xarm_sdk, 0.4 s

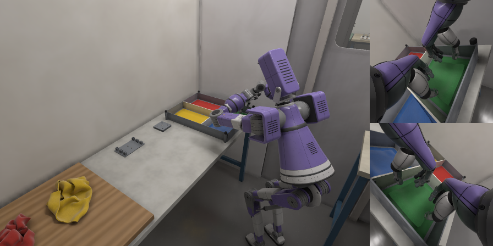R 580 -130 889, 1 1 -100, 71 70 2, 33, tips 15 23 124, 21 71 125, 4 71 125, -13 70 122. L 540 -47 889, 3 0 -100, -99 15 -3, 33, tips 15 -23 124, 21 -71 125, 4 -71 125, -13 -71 122. Base. Camera -684 1008 1760, 77 -37 -52, -45 -89 -2
right.set_servo_cartesian([580.5, -129.8, 888.7, 178.9, 0.0, 134.7])
right.set_gripper_position(293)
right.move_thumb(14.6, 22.9, 124.1)
right.move_index(20.9, 70.9, 125.0)
right.move_middle(3.8, 71.2, 125.0)
right.move_ring(-12.6, 70.5, 121.5)
left.set_servo_cartesian([540.5, -46.9, 889.1, -178.6, 0.1, -98.9])
left.set_gripper_position(292)
left.move_thumb(14.9, -23.0, 124.2)
left.move_index(20.8, -70.9, 125.0)
left.move_middle(4.1, -71.1, 125.3)
left.move_ring(-12.7, -70.8, 121.7)
base.move(0.0, 0.0, 0.0)

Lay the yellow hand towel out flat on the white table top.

right.set_servo_cartesian([577.2, -130.9, 932.9, 178.9, 0.0, 134.7])
right.set_gripper_position(302)
right.move_thumb(14.7, 22.2, 124.1)
right.move_index(20.9, 71.2, 125.0)
right.move_middle(3.8, 71.6, 125.0)
right.move_ring(-12.8, 71.9, 121.4)
left.set_servo_cartesian([537.9, -48.2, 930.9, -178.7, 0.2, -98.9])
left.set_gripper_position(298)
left.move_thumb(15.0, -22.5, 124.3)
left.move_index(20.8, -71.2, 125.0)
left.move_middle(4.3, -70.9, 125.4)
left.move_ring(-12.7, -71.4, 121.7)
base.move(-0.2, 0.2, 0.0)
